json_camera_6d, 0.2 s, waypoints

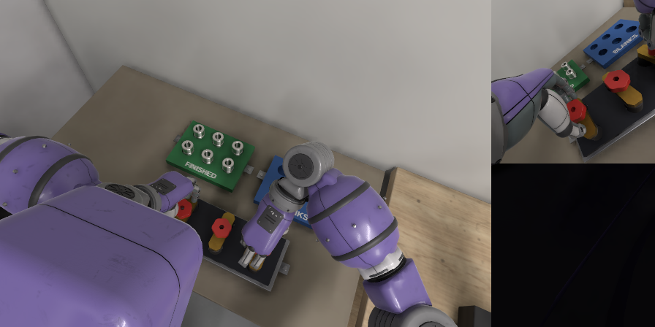R 35 171 604, -8 48 87, -62 66 -42, 51, tips 15 14 124, 24 80 126, 6 80 126, -10 40 66. L -138 97 633, -7 49 87, -51 73 -45, 51, tips 15 -14 125, 23 -80 125, 6 -80 125, -10 -40 66. Camera 709, 7 -48 -87
{"right": {"position": [0.035, 0.171, 0.604], "rotation": [0.779, 0.576, -0.248, -0.622, 0.660, -0.422], "gripper": 0.051, "thumb": [0.015, 0.014, 0.124], "index": [0.024, 0.080, 0.126], "middle": [0.006, 0.080, 0.126], "ring": [-0.010, 0.040, 0.066]}, "left": {"position": [-0.138, 0.097, 0.633], "rotation": [0.857, 0.474, -0.200, -0.510, 0.731, -0.453], "gripper": 0.051, "thumb": [0.015, -0.014, 0.125], "index": [0.023, -0.080, 0.125], "middle": [0.006, -0.080, 0.125], "ring": [-0.010, -0.040, 0.066]}}

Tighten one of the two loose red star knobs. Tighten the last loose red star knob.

{"right": {"position": [0.035, 0.171, 0.604], "rotation": [0.985, 0.171, -0.018, -0.158, 0.859, -0.486], "gripper": 0.049, "thumb": [0.015, 0.014, 0.124], "index": [0.024, 0.079, 0.126], "middle": [0.006, 0.078, 0.126], "ring": [-0.010, 0.040, 0.065]}, "left": {"position": [-0.137, 0.097, 0.632], "rotation": [0.998, 0.050, 0.044, -0.022, 0.874, -0.485], "gripper": 0.050, "thumb": [0.015, -0.014, 0.125], "index": [0.023, -0.079, 0.125], "middle": [0.006, -0.079, 0.125], "ring": [-0.010, -0.040, 0.065]}}
